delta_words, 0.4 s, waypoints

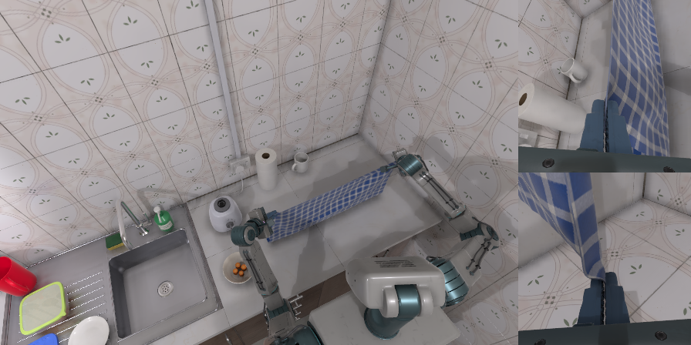R 548 1063 893, 18 69 70, -32 -63 70, 2. L -23 1062 639, 52 50 69, 32 64 -70, 2. Camera 2236, -6 77 63, 100 8 0

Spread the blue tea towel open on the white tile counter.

R right 20 down 50 near 50 tipnear 6 cw 1 tipright 4 open 1 L right 20 down 50 near 50 tipnear 1 cw 1 tipright 1 close 2
